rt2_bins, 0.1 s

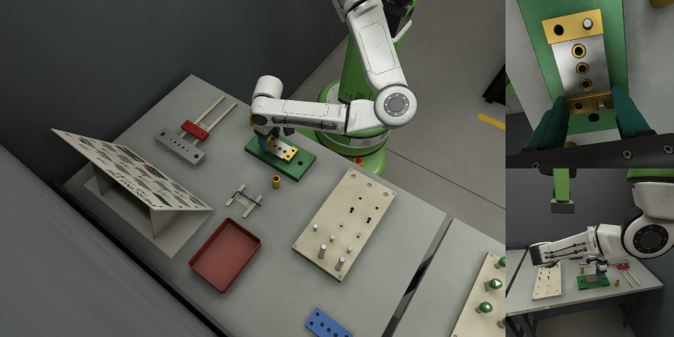R 610 -35 54, 0 0 -100, 100 1 0, 56. Base. Camera 1155 396 993, -38 -37 -85, -62 79 -6

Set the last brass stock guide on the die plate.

0 128 128 128 128 128 128 77 128 128 128
